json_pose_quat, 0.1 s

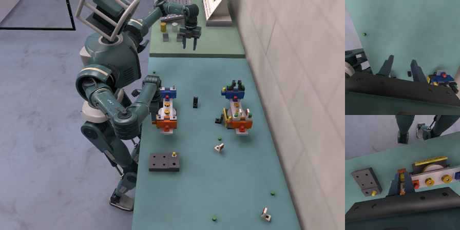R 271 -143 122, 0 0 -100, -25 97 0, 12. L 337 337 230, 1 0 -100, 100 -6 1, 47. Base. Camera 581 -1073 1110, -16 69 -70, 97 24 2
{"right": {"position": [0.271, -0.143, 0.122], "rotation": [0.001, 0.125, -0.992, -0.002], "gripper": 0.012}, "left": {"position": [0.337, 0.337, 0.230], "rotation": [0.004, 0.728, 0.686, 0.002], "gripper": 0.047}, "base": [0.000, 0.000, 0.000]}

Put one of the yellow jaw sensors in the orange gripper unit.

{"right": {"position": [0.270, -0.142, 0.121], "rotation": [0.002, 0.125, -0.992, -0.001], "gripper": 0.000}}
